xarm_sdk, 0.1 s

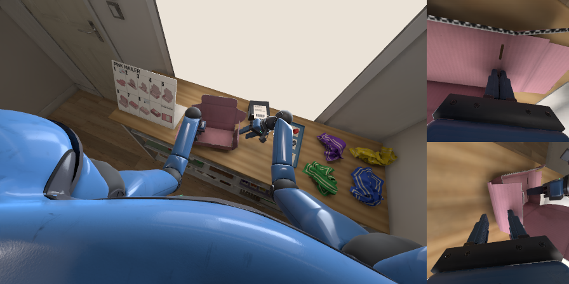R 556 -45 94, -4 63 -77, -5 77 63, 43. L 553 219 17, 19 1 -98, -3 100 0, 7. Camera 90 15 824, 45 11 -88, 24 -97 0
right.set_servo_cartesian([555.5, -44.7, 94.2, 140.8, -0.1, -176.6])
right.set_gripper_position(386)
left.set_servo_cartesian([553.0, 219.2, 17.3, 179.8, 10.9, -178.3])
left.set_gripper_position(61)

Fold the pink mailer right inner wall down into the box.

right.set_servo_cartesian([556.2, -38.3, 92.9, 141.2, 0.0, -176.6])
left.set_servo_cartesian([552.2, 219.0, 10.0, 180.0, 10.8, -178.3])
left.set_gripper_position(59)
